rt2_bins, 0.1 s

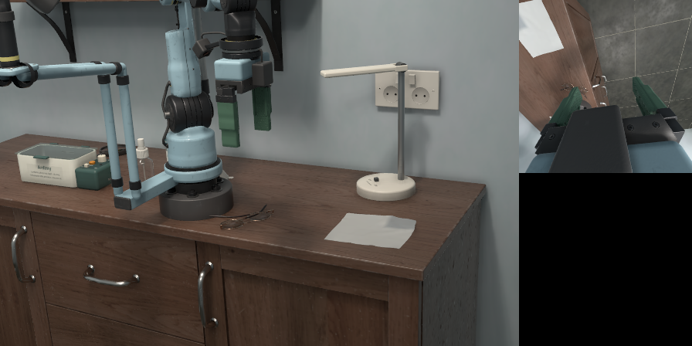R 260 -205 1065, 0 0 -100, 0 -100 0, 94. Camera 856 -1200 1376, -48 82 -31, 87 48 -6

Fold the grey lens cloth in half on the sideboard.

0 128 128 128 128 128 128 0
